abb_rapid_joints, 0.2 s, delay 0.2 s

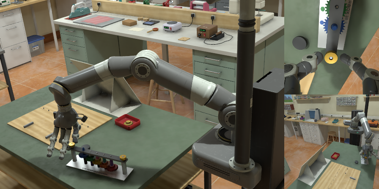R joints -28 55 -1 57 -22 80 -104, 697 338 110, 1 0 -100, -31 95 0, 35, tips 0 -30 176, 30 122 160, 0 28 178, -30 124 157. Torso joints 781. Base. Camera -591 1182 1042, 63 -65 -43, -74 -66 -8
MoveAbsJ [-28.4,55.0,-1.1,56.9,-21.8,80.2,-103.7], vmax, fine, tool0;
g_MoveTo 35.3;
Set_thumb [0.0,-30.5,176.1];
Set_index [30.3,121.8,159.6];
Set_middle [0.0,28.1,178.2];
Set_ring [-30.3,124.4,157.2];
Set_torso [781.4];
Set_base [0.0,0.0,0.0];

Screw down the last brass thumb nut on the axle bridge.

MoveAbsJ [-28.6,55.4,-1.3,56.0,-22.3,81.2,-104.3], vmax, fine, tool0;
g_MoveTo 27.9;
Set_thumb [0.0,-24.5,176.1];
Set_index [30.3,124.8,156.6];
Set_middle [0.0,23.1,178.2];
Set_ring [-30.3,125.0,156.6];
